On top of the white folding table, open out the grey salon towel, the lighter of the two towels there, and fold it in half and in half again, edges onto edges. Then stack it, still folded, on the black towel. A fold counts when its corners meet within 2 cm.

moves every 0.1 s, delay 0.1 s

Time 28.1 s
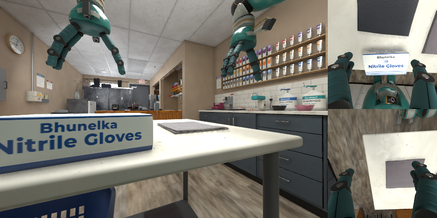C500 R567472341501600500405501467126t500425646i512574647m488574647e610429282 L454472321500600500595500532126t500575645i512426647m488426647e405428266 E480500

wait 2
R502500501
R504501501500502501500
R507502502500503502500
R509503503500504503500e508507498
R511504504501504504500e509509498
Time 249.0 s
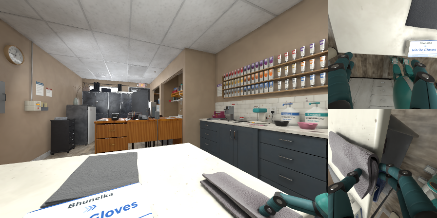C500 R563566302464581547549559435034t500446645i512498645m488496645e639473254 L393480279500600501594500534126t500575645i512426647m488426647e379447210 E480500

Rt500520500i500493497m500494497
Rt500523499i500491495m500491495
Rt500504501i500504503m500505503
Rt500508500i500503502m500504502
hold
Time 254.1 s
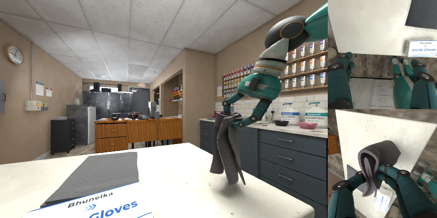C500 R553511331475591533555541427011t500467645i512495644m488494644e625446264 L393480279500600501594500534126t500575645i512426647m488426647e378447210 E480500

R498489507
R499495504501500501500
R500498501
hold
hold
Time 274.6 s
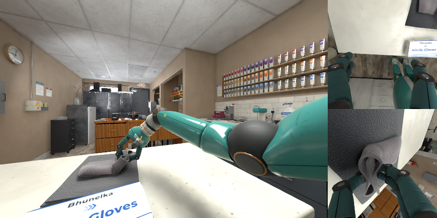C500 R454546363427568510432429482010t500467645i512495644m488495644e541517298 L393480279500600501594500534126t500575645i512426647m488426647e378447210 E480500

R504511501
R503509500
R501506500500500500500
hold
hold
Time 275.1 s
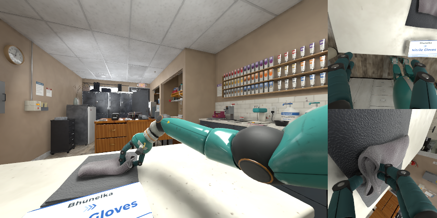C500 R456551364426567509433428483010t500467645i512495644m488494644e542519297 L393480279500600501594500534126t500575645i512426647m488426647e378447210 E480500

R500501500i500494497m500494497
R500500500t500506499i500506501m500506501
R501498500t500499500i500527504m500527504
R501497500t500494501i500540503m500541503
R501496500t500492501i500536501m500537501
R502495501i500524499m500524499
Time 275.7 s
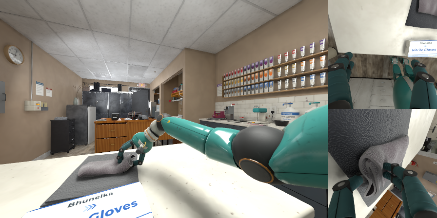C500 R456550364426567509432428483032t500467645i512515647m488515647e542519297 L393480279500600501594500534126t500575645i512426647m488426647e378447210 E480500

R504497501t500495500i500511499m500510499
R506498502i500504500
R509499503t500499500
R511499503
R512499503
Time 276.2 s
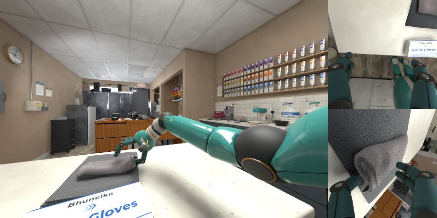C500 R459549364426567509432428483061t500460645i512538647m488538647e544519298 L393480279500600501594500534126t500575645i512426647m488426647e378447210 E480500

R513498503t500501500
R513495504
R512492504
R510488503501500497500e504497502
R509485503502501493500e502493504
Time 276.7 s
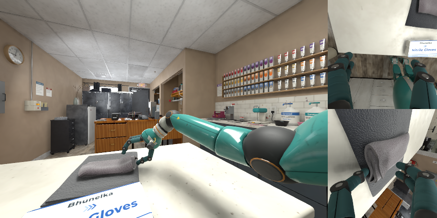C500 R466547366427567509432428483061t500460646i512539647m488538647e549519299 L393480279500600501594500534126t500575645i512426647m488426647e378447210 E480500

R508481504502502490500e501486507
R509479505502502488500e499481509
R508479506503502487500e495478509
R506482507503503487500
R504486507502503489500
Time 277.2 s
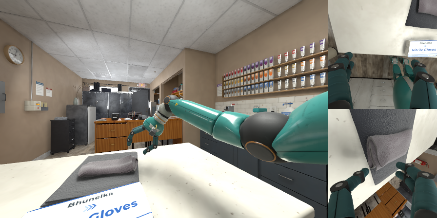C500 R471537369440579515420443482061t500461646i512539647m488538647e549511302 L393480279500600501594500534126t500575645i512426647m488426647e378447210 E480500

R503490505501502491500
R502492504501502493500
R501494503501501495500
R501497501
R500499500
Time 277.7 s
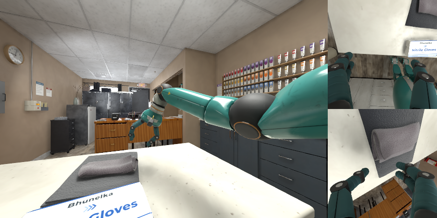C500 R473531372454587520411456484061t500461646i512539647m488538647e545503305 L393480279500600501594500534126t500575645i512426647m488426647e378447210 E480500

hold
hold
L500505507501496500500t500496500i500504500m500504500
L501510514502491500500t500488500i500512500m500512500
L502516520503487499500t500488500i500512500m500512500
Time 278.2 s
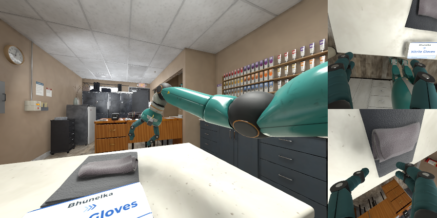C500 R473531372454587520411457484061t500461646i512539647m488538647e545502305 L393482281500600502593499538126t500573646i512429647m488429647e379447210 E480500

L502518524504485499500t500490500i500511500m500511500
L502520525504484499500t500493500i500511500m500511500
L501519526504483500500t500494500i500511500m500511500
L501519526505483500500t500495500i500511500m500511500
L502520526505484499500t500494500i500511500m500511500
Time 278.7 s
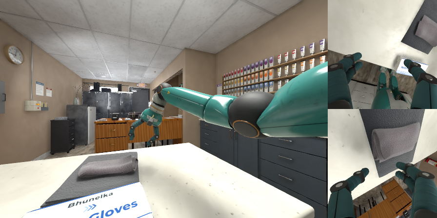C500 R473531372454587520411457484061t500461646i512539647m488538647e545503305 L394491295500600508578495563093t500558646i512447647m488447647e380450217 E480500

L502520526505484499500t500493500i500504500m500504500
L502520526504483500500t500492500i500504500m500504500
L502519525504483500500t500491500i500503500m500503500
L502519526505484499500t500501500
L502519526505484499500t500496500i500508500m500508500
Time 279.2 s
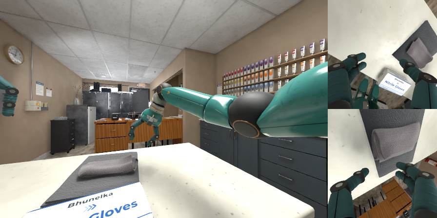C500 R473531372454587520411457484061t500461646i512539647m488538647e545503305 L395502309497599516554488583074t500547646i512456647m488456647e382454226 E480500

L502519526504484500500i500501500m500501500
L502520526504484500500
L503521526505483499500
L503521527505483499500
L502522528506484499500
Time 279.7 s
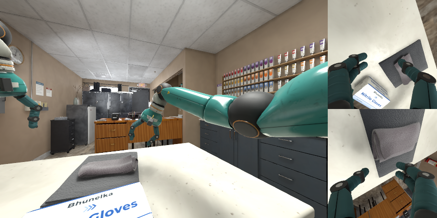C500 R473531372454587520411457484061t500461646i512539647m488538647e545503305 L396513324493597522526480595070t500545646i512458647m488458647e387460236 E480500

L502525530506485498500
L502526531507485497500
L502526531507485497500
L502527531507485497500
L503527532507485497500
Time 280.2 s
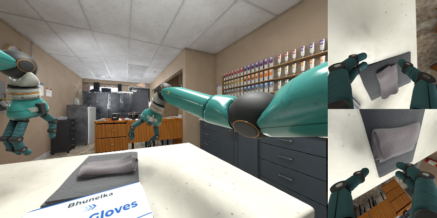C500 R473531372454587520411457484061t500461646i512539647m488538647e545503305 L397527340490595530496469595070t500544646i512458647m488458647e394468247 E480500

L503526531507485497500
L502522526506487497500
L501518520505490498500
L501512515504492499500
L501508511503495500500
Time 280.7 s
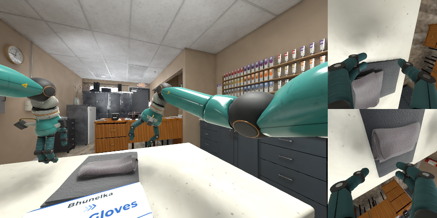C500 R473531372454587520411457484061t500461646i512539647m488538647e545503305 L398539354487592537472461588070t500544646i512458647m488458647e407478257 E480500

L501505506
L500502502500499500500
hold
hold
L500502499503500496500
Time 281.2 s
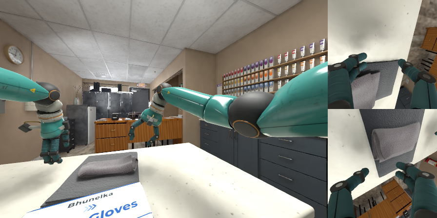C500 R473531372454587520411457484061t500461646i512539647m488538647e545503305 L398541357486591538469460586070t500544646i512458647m488458647e411481260 E480500

L500505497506500492500
L500508495508501488500
L500508494509501486500
L501508494509501485500
L501508494510501485500
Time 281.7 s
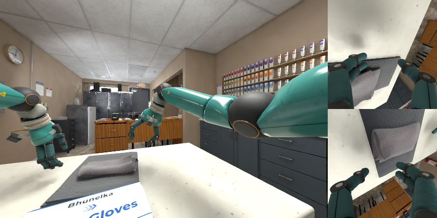C500 R473531372454587520411457484061t500461646i512539647m488538647e545503305 L399544355503587549461455581070t500544646i512458647m488458647e400484253 E480500

L500509494510500484500
L500509494510500485500
L500507496509501487500
L500506497507501490500
L500505497505500493500
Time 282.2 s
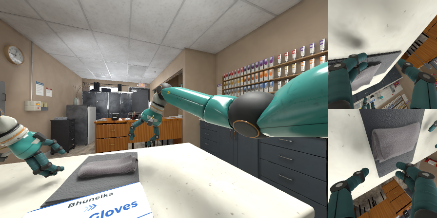C500 R473531372454587520411457484061t500461646i512539647m488538647e545503305 L399548353525573563450454573070t500544646i512458647m488458647e391493242 E480500

L501503498503500495500
hold
hold
L500501500
hold
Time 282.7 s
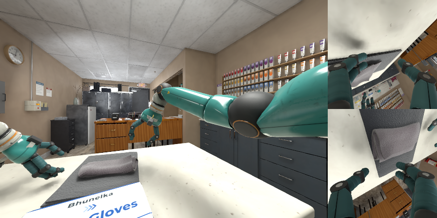C500 R473531372454587520411457484061t500461646i512539647m488538647e545503305 L400549352529569566447454571070t500544646i512458647m488458647e389497240 E480500

R500499500 L500499500
R500498500e501504503 L500498500501500500500e495497499
R500498500e502508505 L500498500e490498498
R500499500e503513508 L500499500e488502499
R500496502501501500500e504513510 Le487502499
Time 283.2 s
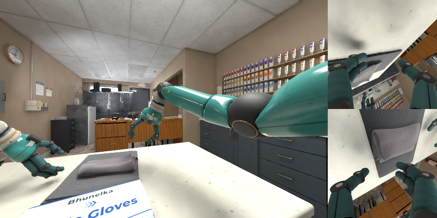C499 R473530373454587519411457484061t500461646i512539647m488538647e546503307 L400548353529569566447454571070t500544646i512458647m488458647e388495240 E480500

R500497501e504515511 Le486503499
R500497500e502517512 Le485505499
Re501518513 L500498500e485507499
R500497501e500517513 Le486509499
Re499516513 L500497500e488510499
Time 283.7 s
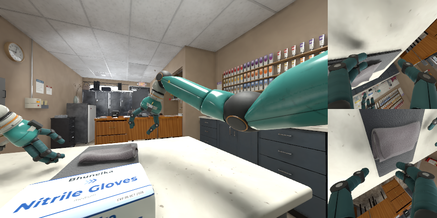C500 R474519372455587520411457485061t500461646i512539647m488538647e548501312 L401536353529569566448453571070t500544646i512458647m488458647e381487240 E480500

Re497515512 L500498500500500499500e490511500
Re497514511 Le492511500
R499499500e496513510 Le493511500
Re496512509 L500499500e494512501
Re496511508 L501500500e495513501
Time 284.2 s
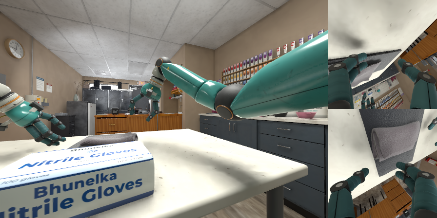C500 R473506373455587520411457485061t500461646i512539647m488538647e545497319 L400523354530569566447454571070t500544646i512458647m488458647e374480240 E480500

Re496510507 Le496513501
R500501500e495510506 L500500500e497512501
Re496509506 L500500500e497511501
R500501501e496508506 L500501500e498512502
Re496507504 L500502500e499511502
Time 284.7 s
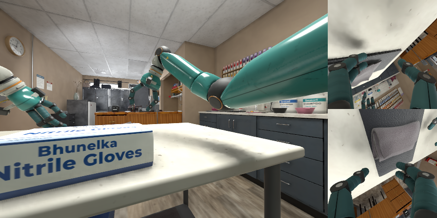C500 R474492377455587521411457486061t500461646i512539647m488538647e543489326 L400510358530569566448454572070t500544646i512458647m488458647e372474245 E480500

R499500500e497505503 Le499508501
R499501500e498503502
Re499503501
hold
hold
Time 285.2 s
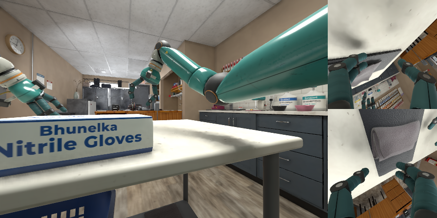C500 R474487377455587521411457486061t500461646i512539647m488538647e542486328 L400505358530569566448454572070t500544646i512458647m488458647e371472246 E480500

hold
hold
R498502499500497499500t500498500i500502500m500503500 L500501500499503503500
R496502498501495498500t500496500i500503500m500504500e501495501 L500499500499507507500
R494502498501494498500i500503500e501493501 L500497499499509510500
R494503498502493497500t500498500e499493501 L500497498498510512500
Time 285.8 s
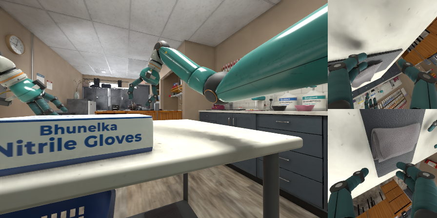C500 R473488377455587520411459482064t500459646i512540647m488540647e542485328 L400505358530570564454452574070t500544646i512458647m488458647e372472247 E480500

R494503498502492497500 L500496499498511513500
R493503497502491497500i500501500 L501497499498512513500
R493503497502492497500 L501497499498512512500
R493503497502492497500 L500497499499511512500
R493502497502492497500 L500496499499511513500
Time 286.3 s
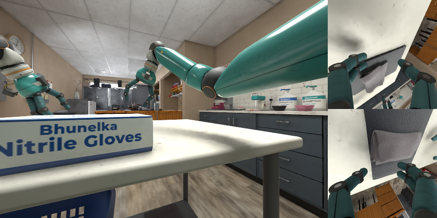C500 R469489375458589516412465468067t500457646i512542647m488542647e540482328 L400503357525579556482447583070t500544646i512458647m488458647e374469251 E480500

R492502497502492497500 L501496499498511513500
R492503497502492497500 L501496499498511513500
R493504497502492497500 L500497498499512513500
R493502497502492497500 L501496499499512512500
R493502497502492497500 L501496499498511512500
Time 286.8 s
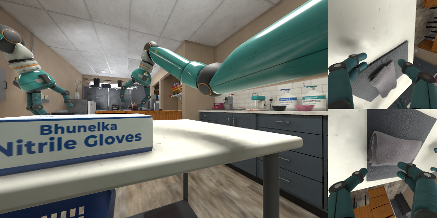C500 R465491374461591514416471453067t500457646i512542647m488542647e536480327 L400501356517585550514448584070t500544646i512458647m488458647e377465255 E480500

R493503497502492496500 L501496499498511513500
R493503497502492496500 L500497498499511513500
R493503497502492497500 L501497498499511512500
R493503497502492497500 L501497499498511513500
R492503497502491497500 L502498499498512513500
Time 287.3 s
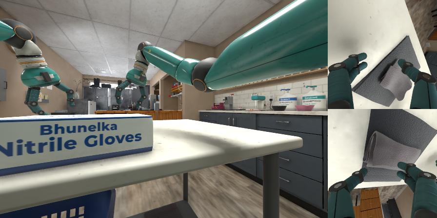C500 R462492372465593512423479440067t500457646i512542647m488542647e532477326 L400499355506589545543457579070t500544646i512458647m488458647e379462258 E480500

R492505497502491497500 L502500498498512512500
R492507497502491496500 L503504499497513510500
R491508497502491496500 L504508499496514508500
R491509497503490496500 L505511499495514508500
R491510496503490496500 L505512499494514508500
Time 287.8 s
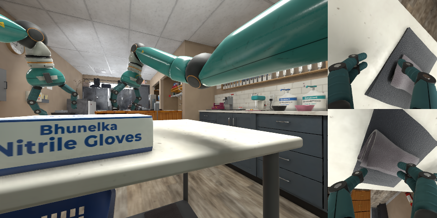C500 R457495371470595509433486427067t500457646i512542647m488542647e527475325 L402500355498591541568472567070t500544646i512458647m488458647e382461261 E480500

R491511496502490496500 L506511499495514508500
R491511496502490496500 L505512499495514507500
R491510496502490495500 L505513499495514507500
R491510496502490496500 L506512499495514508500
R492509497502492497500 L505510499496512507500
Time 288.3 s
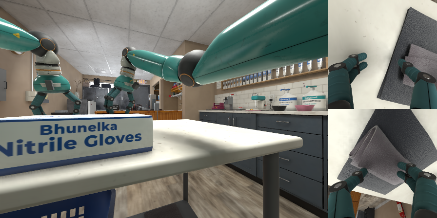C500 R452501369477597509448495415067t500457646i512542647m488542647e521474322 L405506354494594532587489548070t500544646i512458647m488458647e385462264 E480500

R494507497502493497500 L504508500496509505500
R496504498501495498500 L502506500497507503500
R497503499501497499500 L501504500498505502500
R498502500500498499500 L501502499
R499501500
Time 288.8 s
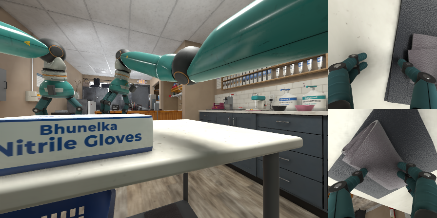C500 R449504367480598509458500409067t500457646i512542647m488542647e517473321 L406510354490596528594500533070t500544646i512458647m488458647e387463267 E480500

L500500500
hold
hold
L500502500
L500504500
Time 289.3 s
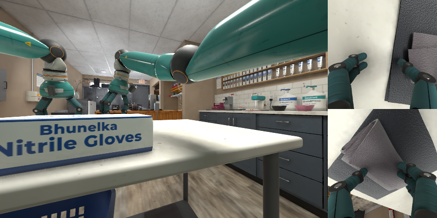C500 R449504367481598508458500409067t500457646i512542647m488542647e517473320 L406511353490596528594500533070t500544646i512458647m488458647e387463267 E480500

L500505500
L500505500
L500505500
L500505500
L500505500
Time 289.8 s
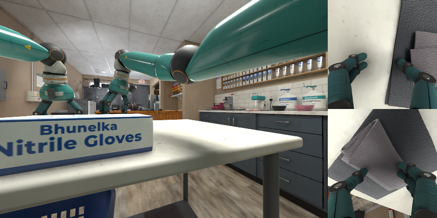C500 R449504367481598508458500409067t500457646i512542647m488542647e517473320 L406513353490596528594500533070t500544646i512458647m488458647e387464267 E480500

L500505500
L500506500500500501500t500500499
L500507500
L500500500500500500500
hold
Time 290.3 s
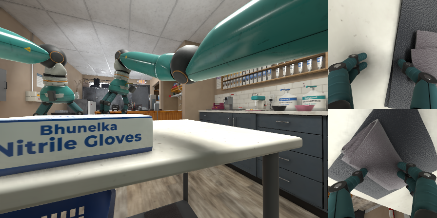C500 R449504368481598508458500409067t500457646i512542647m488542647e516473320 L407514354490595528594500533070t500544645i512458647m488457647e387465267 E480500

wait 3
Lt500500501
hold
R500503500
R500505500
R500506501 L499501500499500501500
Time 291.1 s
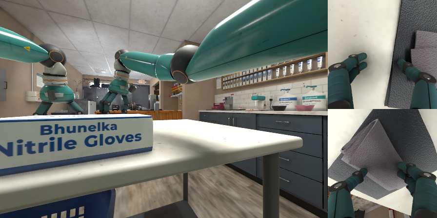C500 R449505367481598508458500409067t500457646i512542647m488542647e517473320 L407514354490595528594500533070t500544646i512458647m488457647e387465267 E480500

R500505500
R500506500
R500506500
R500506500
R500506500
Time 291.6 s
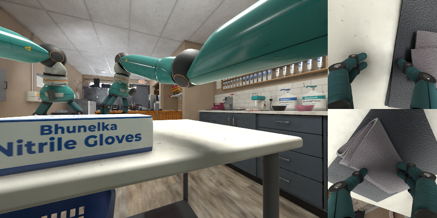C500 R449508367481598508458500409067t500457646i512542647m488542647e517475321 L406514353490596528594500533070t500544646i512458647m488457647e387465267 E480500

R500507501
R500500500 L500500500500500500500
R500498500
Rm500501500
hold
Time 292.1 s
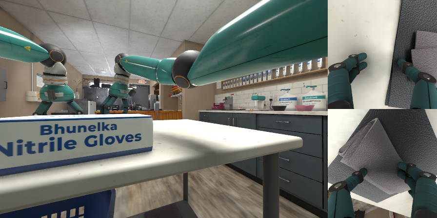C500 R449508367481598508458500409068t500457645i512542647m488542647e518475321 L406514353490595528594500533070t500544646i512458647m488457647e387465267 E480500

hold
Rt500499500 Lt500499500
Lt500499499
L500502501
hold
L499502501
L499502501
L499503500
Lt500500501
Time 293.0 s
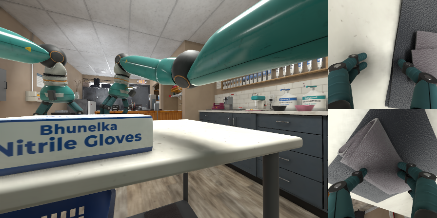C500 R449508367481598508458500409068t500457645i512542647m488542646e517475321 L406514354490595528594500533070t500544645i512458647m488457647e387465267 E480500

hold
L500503501
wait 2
Rm500500501
R502501502
R506502503t500500501
R509502504m500499500
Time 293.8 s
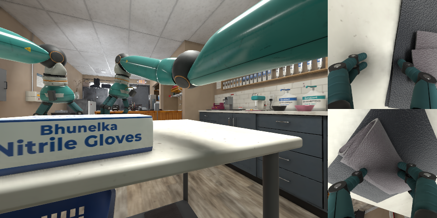C500 R450508368481598508458500409068t500457645i512542647m488543647e518475321 L406514354490595528594500533070t500544645i512458647m488457647e387465267 E480500

R511502505 L499504501m500500499
R512502505t500500499
R513502505
R511502505
R509502504t500499500 Lm500500501
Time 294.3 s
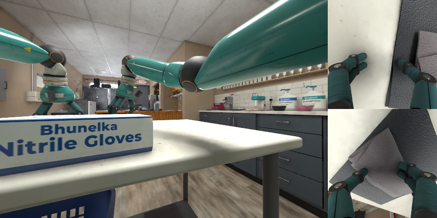C500 R456509370481598508458500409067t500458645i512542647m488542647e523478323 L406514354491595528594500533070t500544645i512458647m488457646e387465267 E480500

R506502503t500498500m500500499 L499503500
R504502503i500499500
R503502502
Rt500498501
L500504501
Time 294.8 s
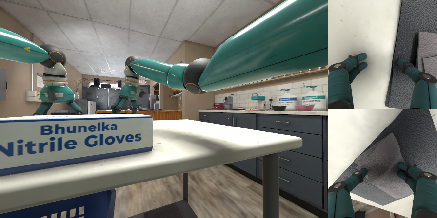C500 R458509371481598508458500409068t500457645i512543647m488542646e526479324 L406514354490595528594500533070t500544646i512458647m488458647e387465267 E480500

Ri500498500 Lm500499500
R500500501t500501500i500497500m500497500
R500495501t500511500i500489500m500489501
R500489501t500511500i500488500m500488501
R500487500500497501500t500511500i500488500m500490500
R501488498500492502500t500511498i500492499m500492499
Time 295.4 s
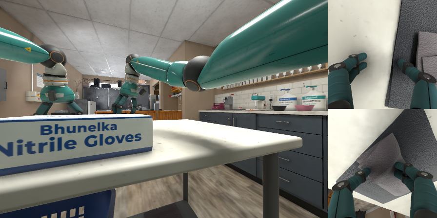C500 R459506371481598508459500409051t500466646i512534647m488533647e525477324 L406514354490595528594500533070t500544645i512458647m488457647e387465267 E480500

R502492498500488502500t500524492i500482495m500482495 Lt500501500
R503496498501486502500t500501500i500499500m500499500
R503498498501485503500t500494502
R504499497500485503500
R504501497500485502500
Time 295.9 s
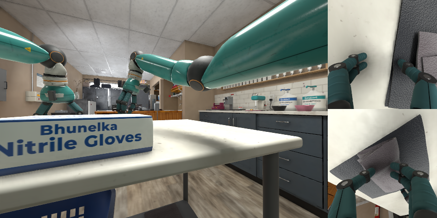C500 R460503369475597504482500402036t500473645i512527646m488527646e529476326 L406514354490595528594500533070t500544645i512458647m488457647e387465267 E480500

R504502498501485502500
R503505499500489502500
R503508501500494501500
R503510501 Lt500501501
R503509501
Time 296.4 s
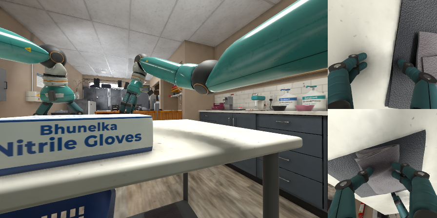C500 R462505368472596500502500400041t500470646i512529647m488528646e532479327 L406514354490595528594500533070t500544645i512458647m488457647e387465267 E480500

R502506501
hold
hold
Lt500501500
hold
Ri500501500
R500501501
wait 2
Rt500499500
R500502501
R500504501
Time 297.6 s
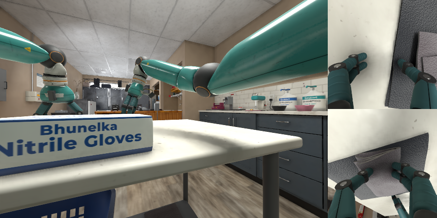C500 R463507369473596500501500400041t500470646i512529647m488528646e533480327 L406514354490595528594500533070t500544646i512458647m488457647e387465267 E480500

R500506501 Lt500501500
R499506501
R499506501
R500507500
R500499501
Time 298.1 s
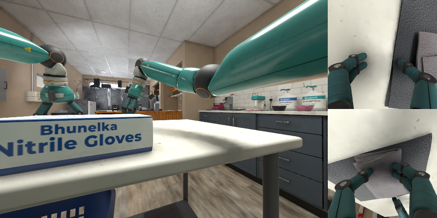C500 R463509369473596500501500400041t500471645i512529646m488528646e533482327 L406514354490595528594500533070t500544645i512458647m488457647e387465267 E480500

R500498501t500498500
Ri500501501
hold
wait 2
R501501501
R503502502
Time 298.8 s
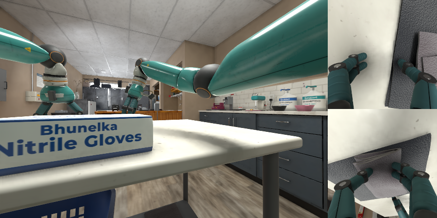C500 R463509369473596500501500400042t500470645i512529647m488528646e534481327 L406514354490595528594500533070t500544645i512458647m488457647e387465267 E480500

R507503504
R510503505t500499501
R511503505
R512504505
R512504505
